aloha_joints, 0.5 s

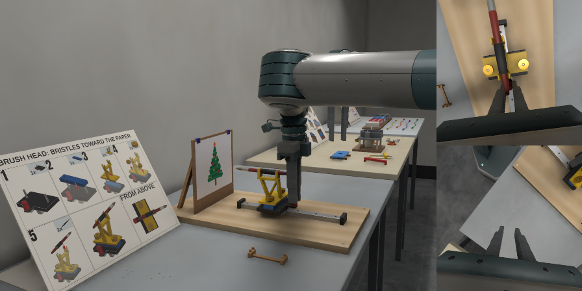R joints 86 86 -75 123 -84 99 107, 418 -490 991, 0 0 -100, 94 35 0, 30. L joints 93 -6 -103 85 95 -77 77, 522 -166 869, -2 1 -100, -22 -98 0, 17. Torso joints 675. Base. Camera 387 915 1214, 31 -94 -18, -95 -31 -3
[1.617, -0.103, -1.796, 1.484, 1.657, -1.352, 1.351, 0.14, 1.494, 1.499, -1.302, 2.149, -1.471, 1.734, 1.867, 0.24, 0.675, 0.000, 0.000, 0.000]

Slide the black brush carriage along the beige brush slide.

[1.590, -0.156, -1.786, 1.230, 1.663, -1.371, 1.169, 0.00, 1.491, 1.500, -1.305, 2.150, -1.474, 1.729, 1.867, 0.24, 0.677, 0.000, 0.000, 0.000]
